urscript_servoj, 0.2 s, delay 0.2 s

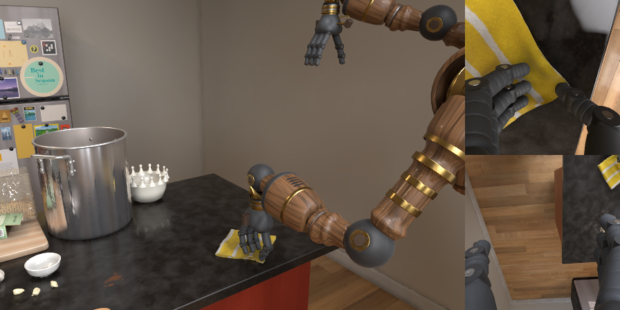R joints 111 -21 7 8 -116 -67, 666 15 1461, 0 0 -100, 0 100 0, 126, tips 0 -75 145, 23 74 147, 0 74 147, -23 74 147. L joints 12 29 90 29 -99 -3, 520 422 935, 6 -1 -100, -100 5 -6, 28, tips 0 25 145, 23 -24 147, 0 -21 147, -23 -25 147. Torso joints 909. Camera -248 1031 1514, 79 -54 -28, -56 -83 0
servoj([1.9411, -0.3672, 0.1145, 0.1454, -2.0290, -1.1615]) # right
rq_move(0) # right
set_thumb([0.000, -0.075, 0.145]) # right
set_index([0.023, 0.074, 0.147]) # right
set_middle([0.000, 0.074, 0.147]) # right
set_ring([-0.023, 0.074, 0.147]) # right
servoj([0.2128, 0.5037, 1.5749, 0.5099, -1.7279, -0.0507]) # left
rq_move(198) # left
set_thumb([0.000, 0.025, 0.145]) # left
set_index([0.023, -0.024, 0.147]) # left
set_middle([0.000, -0.021, 0.147]) # left
set_ring([-0.023, -0.025, 0.147]) # left
set_torso([0.909])

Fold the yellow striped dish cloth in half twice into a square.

servoj([0.2126, 0.5008, 1.5701, 0.5042, -1.7288, -0.0537]) # left
rq_move(233) # left
set_thumb([0.000, 0.013, 0.141]) # left
set_index([0.023, -0.018, 0.145]) # left
set_middle([0.000, -0.015, 0.145]) # left
set_ring([-0.023, -0.017, 0.145]) # left
